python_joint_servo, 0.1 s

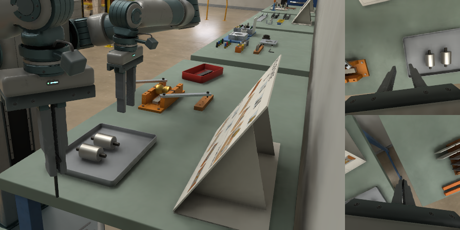R joints 111 44 -95 67 -80 105 -134, 694 -420 155, 0 0 -100, -39 -92 0, 4. L joints 106 17 -87 108 -73 93 -76, 496 -5 88, -1 1 -100, 21 -98 -2, 45. Torso joints 544. Base. Camera 1110 -740 467, -48 78 -39, 84 54 5
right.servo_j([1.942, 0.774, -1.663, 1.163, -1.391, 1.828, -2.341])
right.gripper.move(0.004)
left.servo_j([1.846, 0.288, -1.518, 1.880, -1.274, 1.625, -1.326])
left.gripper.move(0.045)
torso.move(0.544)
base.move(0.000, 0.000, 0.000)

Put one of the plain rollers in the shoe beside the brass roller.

right.servo_j([1.943, 0.773, -1.662, 1.162, -1.390, 1.829, -2.341])
right.gripper.move(0.000)
left.servo_j([1.833, 0.128, -1.523, 1.714, -1.304, 1.617, -1.330])
